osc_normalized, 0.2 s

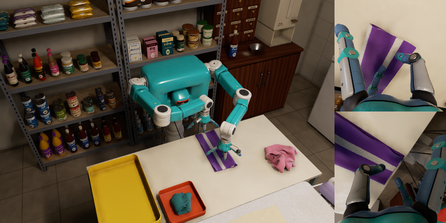R 317 66 78, 0 0 -100, -95 31 0, 34, tips 0 -23 123, 96 0 108, 0 24 123, -96 0 109. L 557 74 69, 0 0 -100, 92 -40 0, 33, tips 0 23 124, 95 0 110, 0 -24 123, -96 0 108. Base. Camera 1437 -592 1307, -72 27 -64, 37 93 -2

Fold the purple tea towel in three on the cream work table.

[-0.008, 0.108, -0.055, 0.005, 0.002, 0.168, 0.47, 0.000, 0.000, 0.000, 0.000, 0.000, 0.000, 0.000, 0.000, 0.000, 0.000, 0.000, 0.000, 0.001, 0.019, -0.040, 0.000, 0.001, 0.170, 0.47, 0.000, 0.000, 0.000, 0.000, 0.000, 0.000, 0.000, 0.000, 0.000, 0.000, 0.000, 0.000, 0.000, 0.000, 0.000]
